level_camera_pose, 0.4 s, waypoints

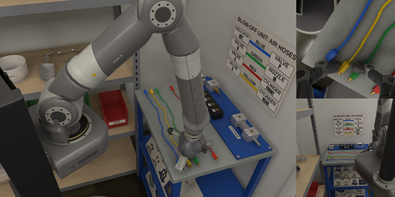R 172 864 630, 3 100 5, 61 -6 79, 26, tips 0 -26 158, 30 125 156, 0 23 160, -30 125 156. Base. Camera 870, 1 64 77, 100 -1 0
R543716408503600505561494579026t500500500i500500500m500500500r500500500 B500500500

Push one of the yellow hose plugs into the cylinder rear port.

R543717408503600505561494579026i500499500m500501500r500499500
